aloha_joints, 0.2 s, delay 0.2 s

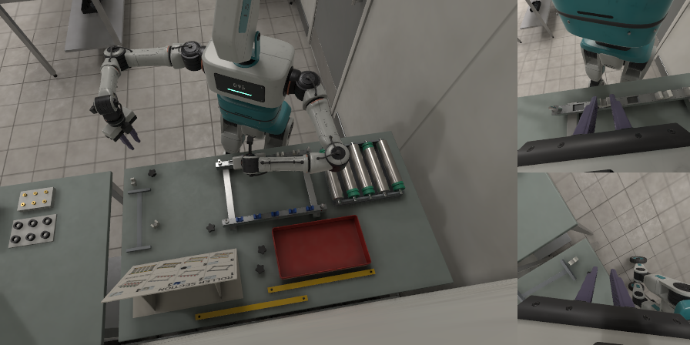R joints 86 72 -73 105 -88 103 -47, 419 -388 1015, 0 0 -100, -99 17 0, 30. L joints 84 39 -92 110 118 -81 -84, 285 73 944, -50 -28 -82, -48 88 0, 29. Torso joints 381. Base. Camera 875 345 2127, -41 -15 -90, -34 94 -1
[1.463, 0.684, -1.607, 1.925, 2.068, -1.412, -1.463, 0.23, 1.503, 1.258, -1.271, 1.831, -1.527, 1.804, -0.828, 0.24, 0.381, 0.000, 0.000, 0.000]

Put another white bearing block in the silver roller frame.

[1.447, 0.686, -1.615, 1.927, 2.050, -1.400, -1.469, 0.00, 1.503, 1.258, -1.271, 1.831, -1.527, 1.804, -0.827, 0.24, 0.381, 0.000, 0.000, 0.000]
